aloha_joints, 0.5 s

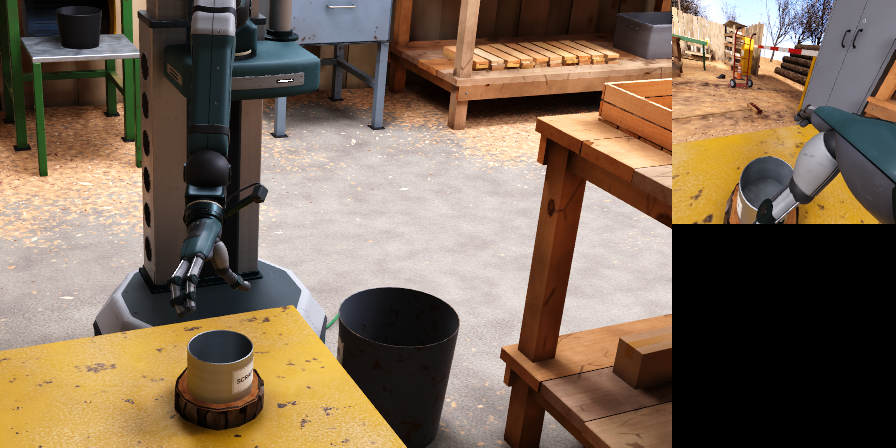R joints 21 67 76 -21 37, 783 -236 168, 52 19 -83, 63 -75 22, 96, tips 15 -37 106, 21 130 107, 4 130 108. Torso joints 486. Camera 2002 -635 875, -83 39 -40, 41 91 6
[0.358, 1.168, 1.324, -0.360, 0.642, 1.00, 0.015, -0.037, 0.106, 0.021, 0.130, 0.107, 0.004, 0.130, 0.108, 0.486]

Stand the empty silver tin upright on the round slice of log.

[0.360, 0.950, 1.638, -0.452, 0.639, 1.00, 0.015, -0.036, 0.106, 0.021, 0.130, 0.106, 0.005, 0.131, 0.108, 0.486]
